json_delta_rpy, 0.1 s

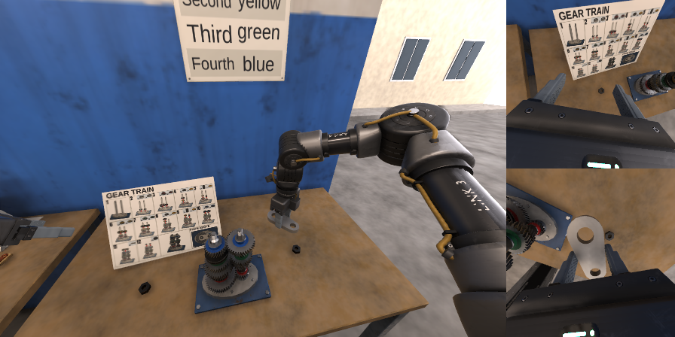R 544 -210 985, -1 0 -100, 62 -79 0, 50. L 515 409 1116, 59 -27 -77, -41 -91 0, 88. Base. Head -11 30. Camera 139 -18 1448, 85 -17 -50, -20 -98 0

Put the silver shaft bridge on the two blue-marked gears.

{"right": {"position": {"x": -1.2, "y": 12.9, "z": 11.5}, "rotation": {"roll": 0.0, "pitch": 0.2, "yaw": 4.4}, "grip": 0.28}}
